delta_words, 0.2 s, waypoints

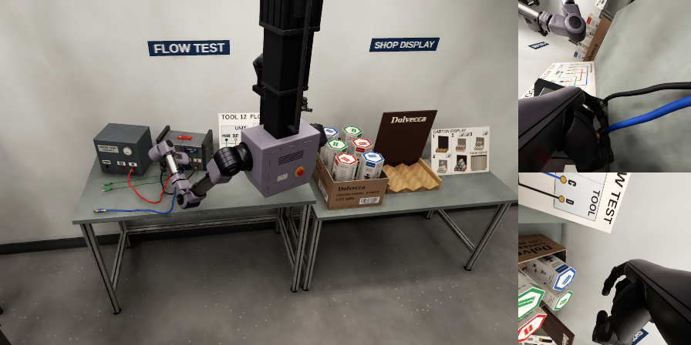R 301 819 1721, 92 35 16, -25 24 94, 13, tips 16 27 109, 23 66 110, 5 43 74, -11 40 66, -27 38 60. L -383 1151 1608, 1 89 46, -97 13 -22, 1, tips 15 -33 109, 21 -54 110, 5 -44 66, -12 -42 58, -27 -39 53. Base. Camera 1191, 2 59 81, 100 -3 0

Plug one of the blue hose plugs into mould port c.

R up 1 close 1t500500500i500500500m500500500r500500500l500500500 L right 1 down 1 tipaway 0 close 1t502493497i500507496m500500498r500499498l500500499 B500500500
